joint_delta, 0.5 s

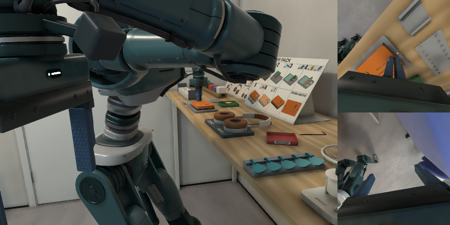R joints 88 18 73 113 85 107 48, 164 -571 1075, 0 0 -100, 0 -100 0, 110. L joints 41 117 -97 76 132 -50 92, 80 727 895, 0 0 -100, 49 87 0, 6. Torso joints 421. Base. Camera 340 -756 1200, -28 93 -24, 96 28 -4

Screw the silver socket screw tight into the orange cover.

L543503488500465485307499
